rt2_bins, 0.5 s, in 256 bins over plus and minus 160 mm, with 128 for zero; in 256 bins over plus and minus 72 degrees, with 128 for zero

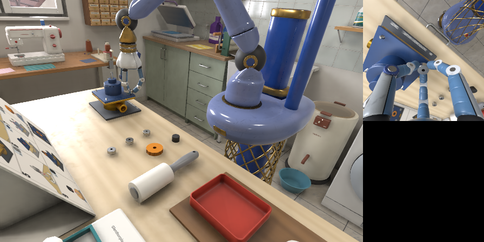R 400 -296 90, 0 0 -100, -14 99 0, 19, tips 0 -18 146, 15 9 146, -15 9 146. Base. Camera 801 448 410, -60 -64 -48, -75 65 6

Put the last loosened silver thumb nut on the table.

0 128 128 131 128 128 128 248 128 126 129 131 130 130 125 130 130 128 128 128
